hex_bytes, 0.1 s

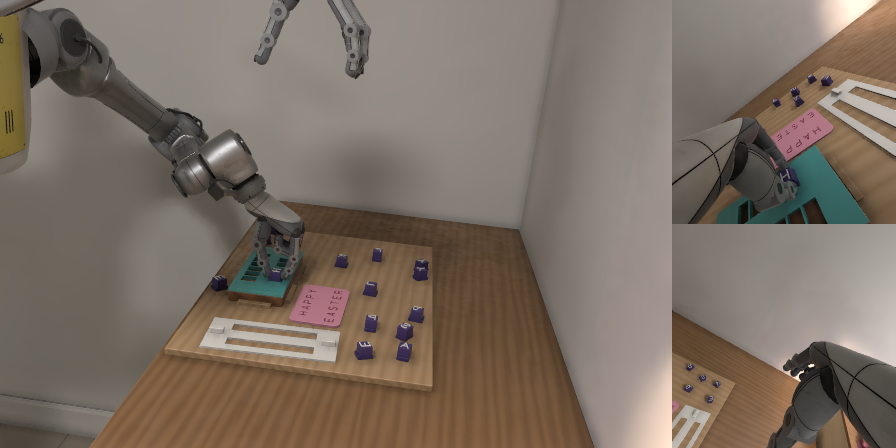R -24 110 930, 0 100 0, 96 0 -27, 104, tips 9 -10 133, 25 112 135, 7 113 135, -11 113 131. L -63 535 1236, 0 100 0, -99 0 13, 7, tips 16 -33 134, 17 -64 136, 7 -48 68, -11 -46 60. Base. Camera 1431, 3 33 94, 100 -9 0

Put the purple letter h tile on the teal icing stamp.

8008008008008008000008008008008008008008008008008008008007FF7FF815800800800FFF800800800800800800800800800800800800800800800
